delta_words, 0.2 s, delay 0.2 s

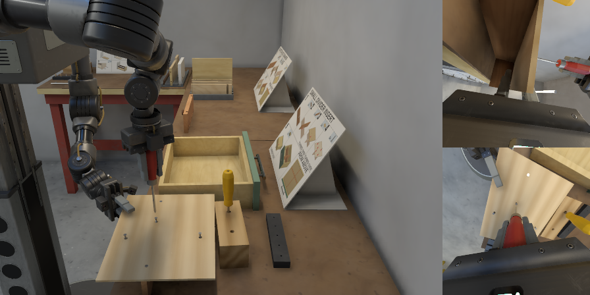R -167 432 782, 1 100 0, 80 -1 60, 27. L -245 581 827, 67 0 -74, 0 -100 0, 22. Base. Camera 1469, 0 42 91, 100 0 0

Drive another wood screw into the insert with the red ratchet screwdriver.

R left 1 up 1 away 7 ccw 31 close 27 L right 0 tipaway 0 B500500500
